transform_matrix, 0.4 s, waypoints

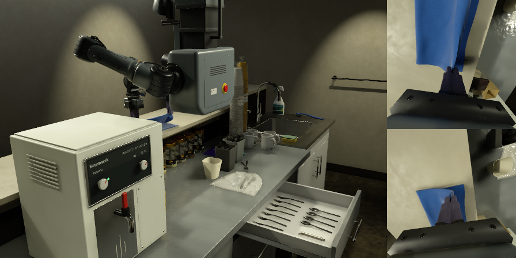R 351 -219 1221, 0 0 -100, -100 6 0, 3. L 367 58 1222, 0 0 -100, -100 6 0, 4. Base. Camera -846 1318 1667, 54 -80 -27, -83 -56 -2
right matrix: -0.061 -0.998 -0.002 0.351 -0.998 0.061 -0.002 -0.219 0.002 0.002 -1.000 1.221; gripper: 0.003
left matrix: -0.058 -0.998 -0.003 0.367 -0.998 0.058 -0.003 0.058 0.003 0.002 -1.000 1.222; gripper: 0.004
base: 0.000 0.000 0.000

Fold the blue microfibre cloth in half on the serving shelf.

right matrix: -0.049 -0.999 -0.001 0.321 -0.999 0.049 0.004 -0.219 -0.004 0.001 -1.000 1.179; gripper: 0.002
left matrix: -0.056 -0.998 0.002 0.340 -0.998 0.056 0.001 0.057 -0.001 -0.002 -1.000 1.179; gripper: 0.002
